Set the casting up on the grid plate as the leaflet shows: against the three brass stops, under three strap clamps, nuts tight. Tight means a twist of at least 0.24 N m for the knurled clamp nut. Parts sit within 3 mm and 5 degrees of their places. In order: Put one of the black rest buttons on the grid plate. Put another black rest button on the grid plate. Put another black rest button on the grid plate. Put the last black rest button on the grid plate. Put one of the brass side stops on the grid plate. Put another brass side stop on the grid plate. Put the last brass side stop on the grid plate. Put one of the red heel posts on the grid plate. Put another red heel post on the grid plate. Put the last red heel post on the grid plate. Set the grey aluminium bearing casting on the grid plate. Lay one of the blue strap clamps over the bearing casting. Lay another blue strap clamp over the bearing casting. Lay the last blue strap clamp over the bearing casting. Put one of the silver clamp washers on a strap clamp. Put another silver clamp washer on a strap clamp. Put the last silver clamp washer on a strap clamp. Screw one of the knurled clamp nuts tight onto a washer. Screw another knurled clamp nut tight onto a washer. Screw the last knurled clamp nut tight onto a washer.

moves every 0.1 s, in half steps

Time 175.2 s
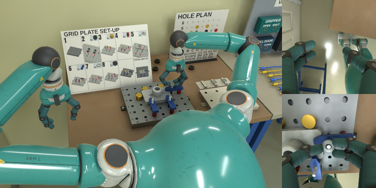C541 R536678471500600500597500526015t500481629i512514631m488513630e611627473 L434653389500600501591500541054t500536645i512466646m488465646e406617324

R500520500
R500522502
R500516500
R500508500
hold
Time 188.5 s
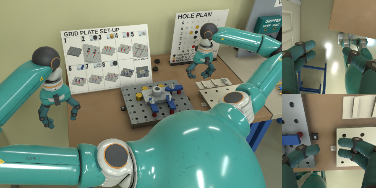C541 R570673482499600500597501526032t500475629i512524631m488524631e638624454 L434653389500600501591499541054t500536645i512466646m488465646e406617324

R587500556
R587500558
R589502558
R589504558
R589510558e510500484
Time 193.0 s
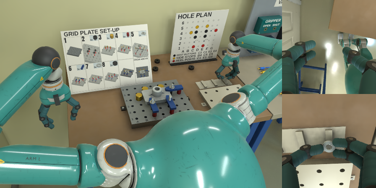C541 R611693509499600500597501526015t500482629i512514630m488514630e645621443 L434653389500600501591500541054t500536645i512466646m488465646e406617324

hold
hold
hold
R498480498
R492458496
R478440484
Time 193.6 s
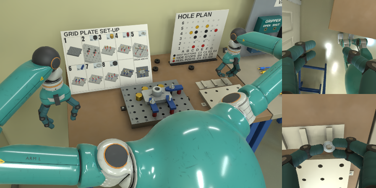C541 R611689509499600500597500526015t500482629i512514630m488514630e646620442 L434653389500600501591500541054t500536645i512466646m488465646e406617324

R461432471
R441442457
R427460446
R419478440
R415488438
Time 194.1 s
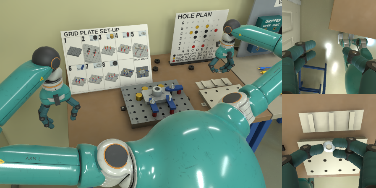C541 R594675496500600500597500526015t500482629i512514630m488514630e646618441 L434653389500600501591500541054t500536645i512466646m488465646e406617324

R415496438
R415498438
R415500438500500500500
R415500438
R413500440e461520555
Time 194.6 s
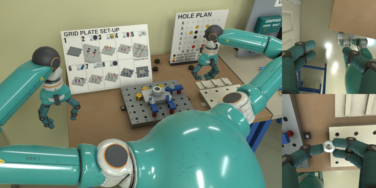C541 R571674479500600501597500526015t500482629i512514630m488514630e641622450 L434653389500600500591500541054t500536645i512466646m488465646e406617324

R415500440
R415498438
R415500436
R415500438
R415500440
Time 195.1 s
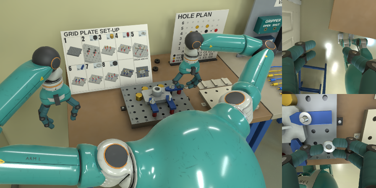C541 R548674461500600500597500526015t500482629i512514630m488514630e622628468 L434652389500600500591500541054t500536645i512466646m488465646e406617324

R419500444e403504548
R431502449
R453504463
R472506479
R488504492
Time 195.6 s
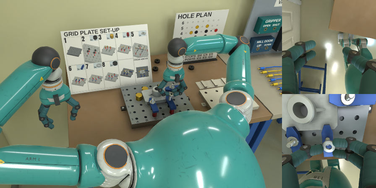C541 R532675449500600500597500526015t500482629i512514630m488514630e601629477 L434653389500600501591500541054t500536645i512466646m488465646e406617324

R496502498
hold
R500500500
hold
R502504502
R502508504
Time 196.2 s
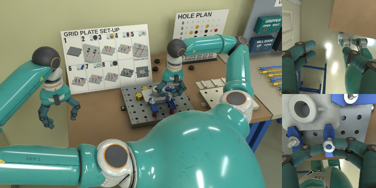C541 R532676449500600500597500526015t500482629i512514630m488514630e601629477 L434653389500600501591500541054t500536645i512466646m488465646e406617324

R502508502
hold
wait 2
R500500502
hold
R500504502
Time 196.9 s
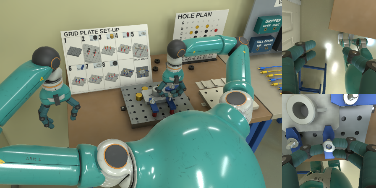C541 R532677450500600500597500526015t500482629i512514630m488514630e601630477 L434653389500600501591500541054t500536645i512466646m488465646e406617324

R500508500
hold
R500504500
Rt500504498m500498500
hold
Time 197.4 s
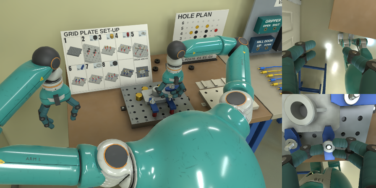C541 R532678450500600500597500526015t500482629i512514630m488514630e601630477 L434653389500600501591500541054t500536645i512466646m488465646e406617324

R500502500
R500512500
R500520500
R500520500
R500516500
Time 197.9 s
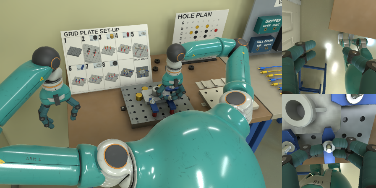C541 R532681450500600500597500526015t500482629i512514630m488514631e601632477 L434653389500600501591500541054t500536645i512466646m488465646e406617324

R500510500
hold
hold
R500500502t500502499i500499499m500499499
Rt500500501i500499500m500499500
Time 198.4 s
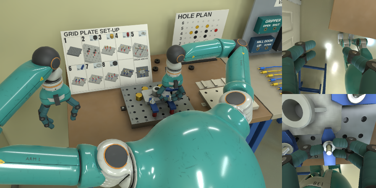C541 R532682450500600500597500526015t500482629i512514631m488514631e602633477 L434653389500600501591500541054t500536645i512466646m488465646e406617324

R500500500502502500500t500498500i500502500m500502500
Rt500497500i500503500m500503500
R500500500t500495500i500505500m500505500
R500496500t500493500i500508500m500509500
R500486500500498500500t500495500i500507500
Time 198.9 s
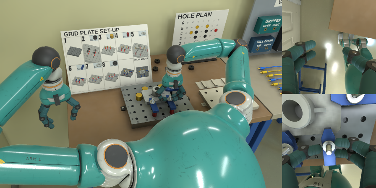C541 R532682450500600500597500525024t500477629i512519631m488519631e601632477 L434653389500600501591500541054t500536645i512466646m488465646e406617324

R500472500
R500458500
R500452500
R500458500t500501500
R500472500
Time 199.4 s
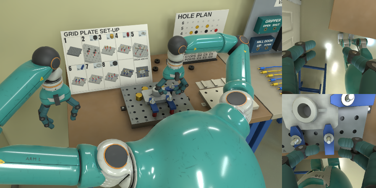C541 R532672450500600501597500526033t500474629i512524631m488524631e601628477 L434653389500600501591500541054t500536645i512466646m488465646e406617324

R500486500
hold
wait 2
Rt500498503i500502502m500502502
Rt500489510i500512510m500512510
Rt500472517i500531517m500530517
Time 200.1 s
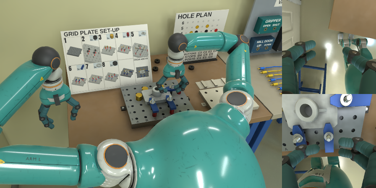C541 R532670450500600501597500526037t500472633i512527634m488527634e601627477 L434653389500600501591500541054t500536645i512466646m488465646e406617324

Rt500460514i500539514m500538514
Rt500464507i500534507m500533507
Rt500479501
Rt500488498i500512498m500512498
Ri500506499
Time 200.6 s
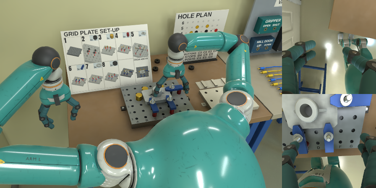C541 R532670450500600501597500526124t500429647i512570648m488570648e601627477 L434653389500600501591500541054t500536645i512466646m488465646e406617324

hold
hold
R498500520500502500500t500511500i500491500m500491500
R495500544500506500500t500513500i500488500m500487500
R495500570498510500500t500512500i500489500m500488500e514502496
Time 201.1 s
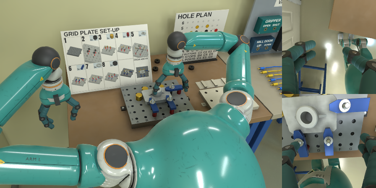C541 R531670454500600501597500524115t500434646i512566647m488566647e601628477 L434653389500600501591500541054t500536645i512466646m488465646e406617324

R494500590500512500500t500508499i500490499m500489499
R500500600500512500500t500506500i500490500m500488500
R508500604500514500500t500505500i500489500m500488500
R516500606502514500500t500505500i500489500m500487500
R522500604502514500500t500507500i500489500m500488500
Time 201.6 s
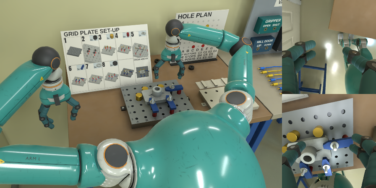C541 R532670481500600499599500512088t500444646i512551647m488548646e605630476 L434653389500600501591500541054t500536645i512466646m488465646e406617324

R526500603502514500500t500508500i500489500m500488500
R528500603502514500500t500508500i500489500m500488500
R522500602502514500500t500508500i500488500m500489500
R512502604502512500500t500509500i500488500m500495500
R490508600502512500500t500509500i500495500m500496500
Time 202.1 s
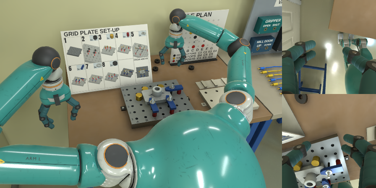C541 R538670510500600499600500499061t500456646i512535647m488532647e602632477 L434652389500600501591500541054t500536645i512466646m488465646e406617324

R466516593502514500500t500511500i500495500e422502518
R440528579502512500500t500501500i500498500m500499500e404504516
R427538560504508500500t500503499i500494499m500495499
R429550543504506500500t500504500i500499500m500499500
R443560529504506500500
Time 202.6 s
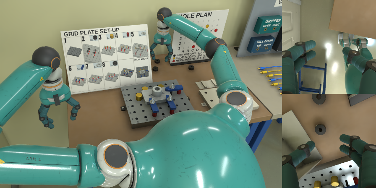C541 R523679530500600499599500489048t500464645i512529647m488529646e578635480 L434653389500600501591500541054t500536645i512466646m488465646e406617324

R466554517t500505500
R484540508t500502500i500499500m500499500
R494520502t500502500i500501500m500501500
hold
Ri500501500m500501500
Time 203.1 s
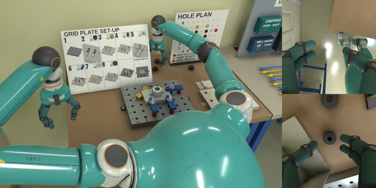C541 R519688532500600500599500487044t500469646i512530647m488530646e573639480 L434652389500600501591500541054t500536645i512466646m488465646e406617324

hold
R500502500
R500516500
R500530498
R498534498
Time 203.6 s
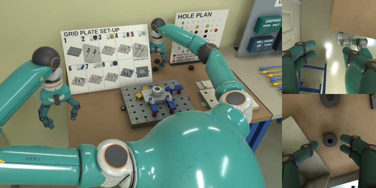C541 R519692532500600501599500487044t500469646i512530647m488530646e574641481 L434653389500600501591500541054t500536645i512466646m488465646e406617324

R500528500
R500522500
R500516498
R500510498
R500504500
hold
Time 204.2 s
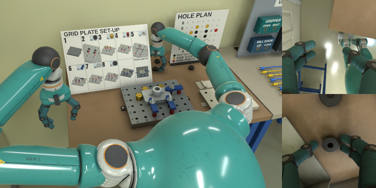C541 R519696531500600501599500487044t500469645i512530647m488530646e575643481 L434653389500600501591500541054t500536645i512466646m488465646e406617324

hold
Rt500505500i500495500m500495500
hold
Rt500505500
Rt500505500i500495500m500495500
Rt500505500i500495500m500495500
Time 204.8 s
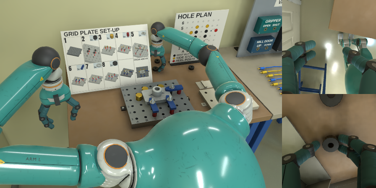C541 R518696531499600501599501487035t500474646i512526647m488525646e575643481 L434653389500600501591500541054t500536645i512466646m488465646e406617324

Rt500505500i500495500
Rt500505500i500495500m500495500
Rt500505500i500495500m500495500
Rt500501500i500499500m500499500
R502504500t500509497i500493498m500495498
R502502500t500516494i500488496m500489496
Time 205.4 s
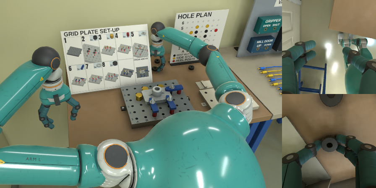C541 R518696531499600501599501487027t500477646i512522647m488521647e575643481 L434653389500600501591500541054t500536645i512466646m488465646e406617324

R502500500t500522490i500483493m500484494
R500494500t500521491
R500486500i500483494m500484495
R500480500
R500478500
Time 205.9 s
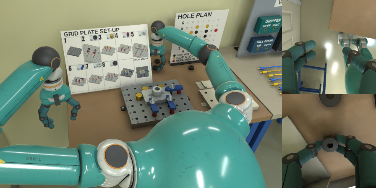C541 R519694531500600501599500487023t500480645i512521646m488519646e575642481 L434653389500600501591500541054t500536645i512466646m488465646e406617324

R500482500
R500490500
hold
hold
hold
R504480498
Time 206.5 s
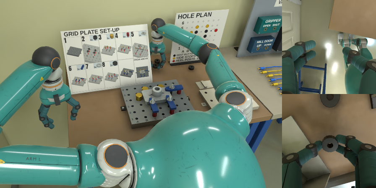C541 R519691531500600501599500487023t500480645i512521646m488519646e574641481 L434653389500600501591500541054t500536645i512466646m488465646e406617324

R510460494
R530444483
R551440471
R569446461
R577456452498500500500
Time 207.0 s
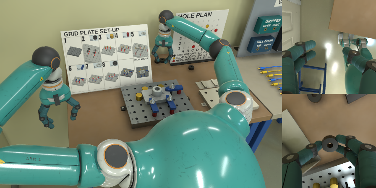C541 R529678526500600501599500487023t500480645i512521646m488519646e588635480 L434653389500600501591500541054t500536645i512466646m488465646e406617324

R575464440
R568470429
R542480417
R514486408498496500500
R486492416498478498500
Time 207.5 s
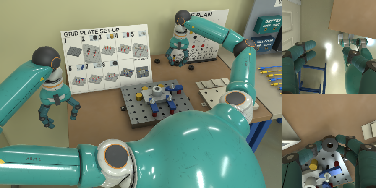C541 R543670505499600501599501489023t500480645i512521646m488519646e610631474 L434652389500600501591500541054t500536645i512466646m488465646e406617324

R465498429498456498500
R457500441496434500500
R459500451496422500500e474500509
R459500455498418500500e472500509
R459500455498418500500e470502509
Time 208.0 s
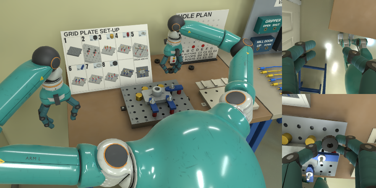C541 R533670489500600501588500548023t500480645i512521646m488519646e605631476 L434652389500600501591500541054t500536645i512466646m488465646e406617324

R461500455498416500500e470500509
R461498455498416500500e472488505 Le500500498
R463500455498418500500e470490505
R467500455498418500500
R469498455498416502500
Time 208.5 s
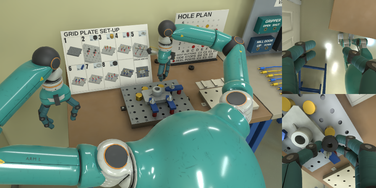C541 R523670476500600500527500596023t500480645i512521646m488519646e596630478 L434653389500600501591500541054t500536645i512466646m488465646e406617324

R471500455498416502500t500520492m500484494e472490503
R475500453500418500500e474484503
R477498454500418500500e472494503
R479500454498418500500e470502505
R481498456498418500500e474500503
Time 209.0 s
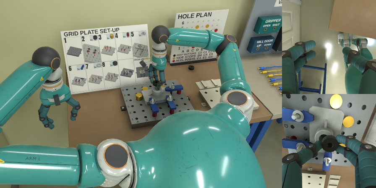C541 R517670464500600500450500587023t500480645i512521646m488519646e588629479 L434653389500600500591500541054t500536645i512466646m488465646e406617324

R485500454500416500500e478490502
R487498454500416500500e478490502
R489498454498418500500e476498501
R491502454498418500500e474506501
R493498456498424500500e476504501
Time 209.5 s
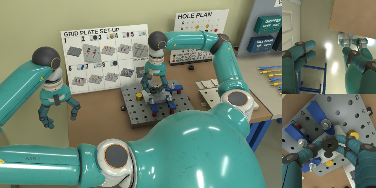C541 R514670452500600500406500533023t500480645i512521646m488519646e581628479 L434653389500600500591500541054t500536645i512466646m488465646e406617324

R497500460498434500500
R499504474500454500500
R498506486500474500500
R498504494500488500500
hold
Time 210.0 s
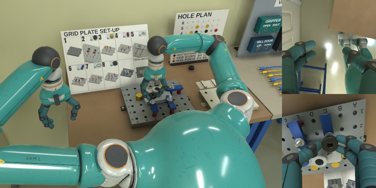C541 R513671444500600500401500487023t500480645i512521646m488519646e577630479 L434653389500600501591500541054t500536645i512466646m488465646e406617324

hold
R502504500
R502506500
R502504500
hold
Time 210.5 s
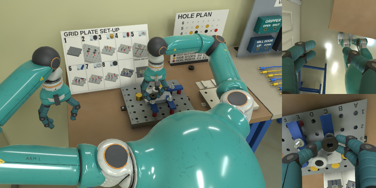C541 R513672444500600500401500487023t500480645i512521646m488519646e578630480 L434653389500600501591500541054t500536645i512466646m488465646e406617324

hold
hold
R500500502
R500506502
R500510500
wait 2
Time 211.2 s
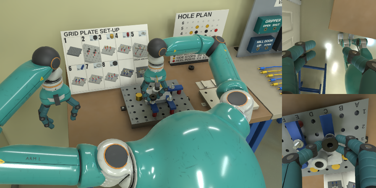C541 R513673444500600500401500487023t500480645i512521646m488519646e578631480 L434653389500600501591500541054t500536645i512466646m488465646e406617324

hold
R500506500
R500512500
R500514500
R500510498
hold
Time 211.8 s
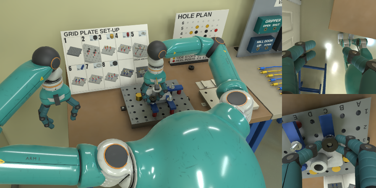C541 R513676445500600500401500488023t500479645i512521646m488519646e578633480 L434653389500600501591500541054t500536645i512466646m488465646e406617324

hold
R502502498
R502504498
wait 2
R502502498500544498500t500526489i500478492m500479491
R502502496500590498500t500527487i500477491m500478490e504482498
R502502496500606500500
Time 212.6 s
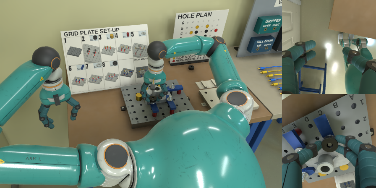C541 R513676444500600500402500520023t500480645i512520646m488519646e579631480 L434653389500600500591500541054t500536645i512466646m488465646e406617324

R500502496500608500500
R500502496500608500500e502480496
R500500496500608500500
R500500498500608500500
R498500498500608500500e504482496
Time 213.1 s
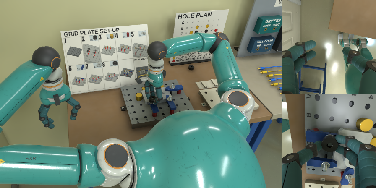C541 R513676444500600500465500594022t500480645i512520646m488518646e580626479 L434653389500600501591500541054t500536645i512466646m488465646e406617324

R498500498500608500500
R498500498502608500500
R498500500502608500500e500478494
R498500500500608500500
R498500500500608502500
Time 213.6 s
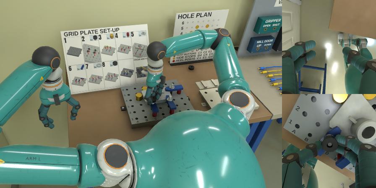C541 R513676444500600500562500579022t500480645i512520646m488518646e580621477 L434652389500600501591500541054t500536645i512466646m488465646e406617324

R498500502500606500500e504480494
R500500502500606500500
R500500502502606500500
R500500502502606500500e502478492
R500500502500606500500
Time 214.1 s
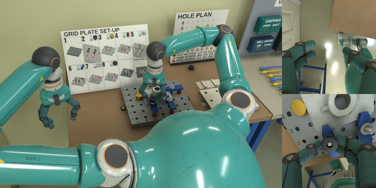C541 R512676444500600500599500490022t500480645i512520646m488518646e581616476 L434653389500600501591500541054t500536645i512466646m488465646e406617324

R502500502500608500500
R502500502500608500500
R502500502500608500500e502478490
R502500502500606500500
R504500500502606500500
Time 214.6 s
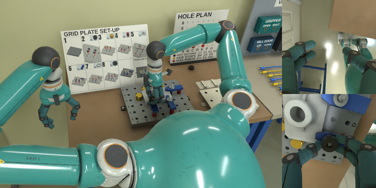C541 R512676444500600500544500410022t500480645i512520646m488518646e582611474 L434652389500600501591500541054t500536645i512466646m488465646e406617324

R504500500502608500500
R504500500500608500500e506478490
R504498500500606500500
R504498498500606500500
R504498498500600500500e502478488
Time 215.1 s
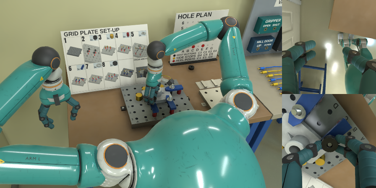C541 R513676445500600500447500415022t500480645i512520646m488518646e583606471 L434653389500600501591500541054t500536645i512466646m488465646e406617324

R502498498500562500500
R502498498500522500500
hold
hold
R502496498t500521492i500482494m500484494
R504494498t500507497i500494498m500494498
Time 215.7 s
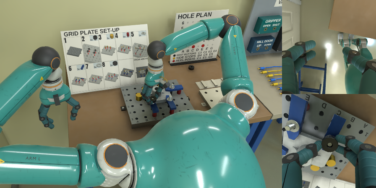C541 R513676445500600500425499434023t500480645i512520646m488519646e583604470 L434653389500600501591500541054t500536645i512466646m488465646e406617324

R504494498500492500500t500499500i500501500m500501500
R502496498500480500500t500498500i500502500m500502500
R502496498500444500500t500497500i500503500m500502500
R502498500500408500500t500497500m500502500
R500500500500392500500
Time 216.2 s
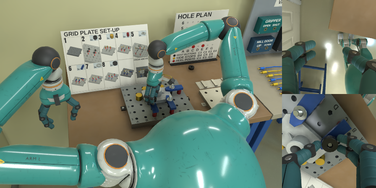C541 R513675445500600499466499406031t500476645i512524647m488523646e583606472 L434653389500600501591500541054t500536645i512466646m488465646e406617324

R498500500500390498500e494516508
R498500500500390500500m500500499
R498500500500390500500
R498500500500390500500m500501500e496516508
R498502500500390500500
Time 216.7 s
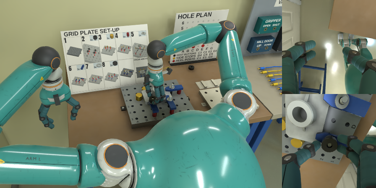C541 R513675445500600500564500423032t500475645i512525647m488523646e582611474 L434652389500600501591500541054t500536645i512466646m488465646e406617324

R498500500500390500500t500499500i500501500m500502501
R500500498500390500500
R500500498500390500500e498516506
R500502498500390500500
R500500498500390500500
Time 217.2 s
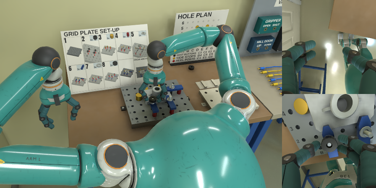C541 R513675444500600500599500517034t500474645i512525647m488525647e581617476 L434653389500600501591500541054t500536645i512466646m488465646e406617324

R500500500498390498500e496516506
R500500500498390498500
R502500498500392500500
R502500498500392500500
R502500500500390500500e496516504
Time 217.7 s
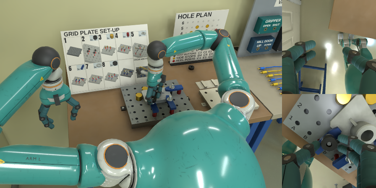C541 R513675444500600500536500593034t500474645i512525647m488525647e580622478 L434653389500600501591500541054t500536645i512466646m488465646e406617324

R500502500498390500500
R502502500498390500500
R502500500500388500500e498518504
R502498500500390500500
R500500500500390498500
